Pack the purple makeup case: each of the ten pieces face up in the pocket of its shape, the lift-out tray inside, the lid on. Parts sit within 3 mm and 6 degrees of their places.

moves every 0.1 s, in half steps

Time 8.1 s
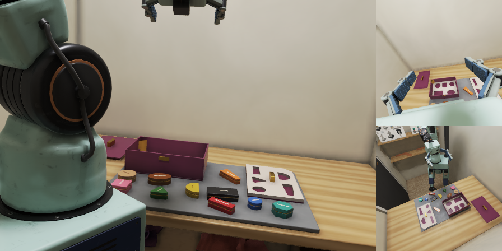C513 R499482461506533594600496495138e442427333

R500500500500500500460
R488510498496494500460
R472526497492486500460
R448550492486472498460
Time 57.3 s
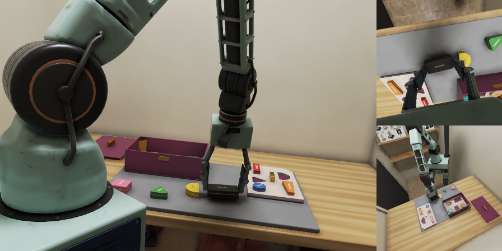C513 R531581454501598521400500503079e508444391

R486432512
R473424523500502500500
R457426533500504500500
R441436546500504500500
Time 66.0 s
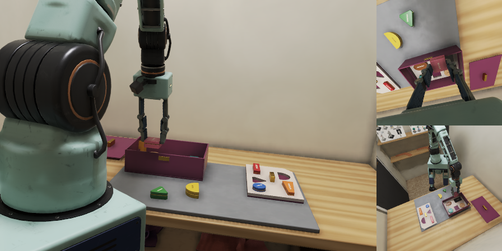C513 R482562489503598519401500516043e477438405

R549508587e538548553
R549520585
R542534579504498498500
R536548565
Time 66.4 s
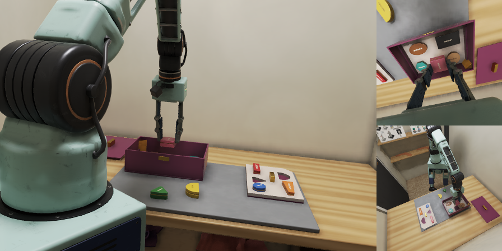C513 R492567506503598520401501515043e484450417

R523550545
R513544524
R504530510
hold
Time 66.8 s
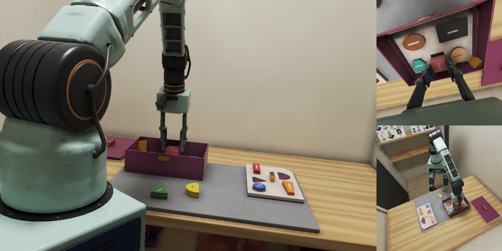C513 R495575511504598521401501515043e487458424

hold
hold
hold
R500508500
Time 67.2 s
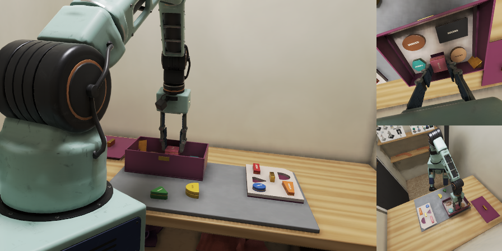C513 R495575511504598521401501515043e486458424

R500516500
R500518500
R498516498
R498514498
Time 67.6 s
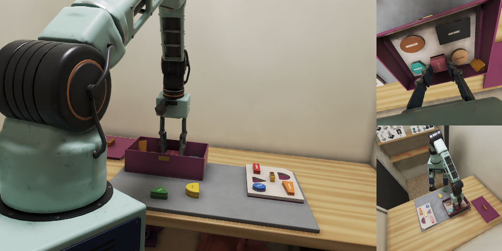C513 R495579511504598521401501515043e487460425

R500512500
R500510500
R500508500
R500508500
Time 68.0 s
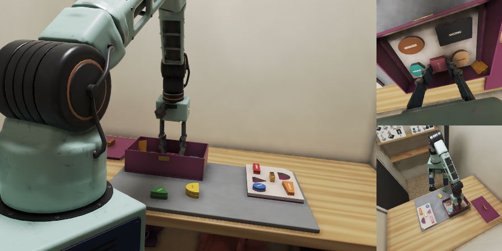C513 R495582511504598521401501515043e487461426

R500510500
hold
hold
hold
R500502500500498500515
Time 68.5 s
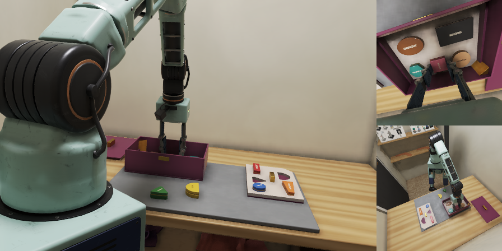C513 R495582511504598521401501515043e487462426

R500502500500498500507
hold
hold
R500490500
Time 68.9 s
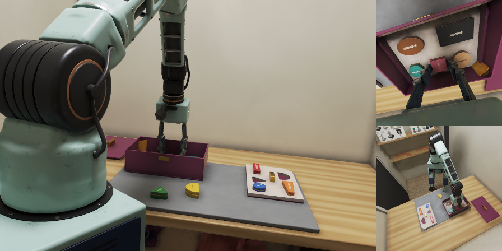C513 R495583511504598521401501514050e487462427

R500474500500498500500
R504454490502486500500
R511438472504466500500
R520438451506450500500
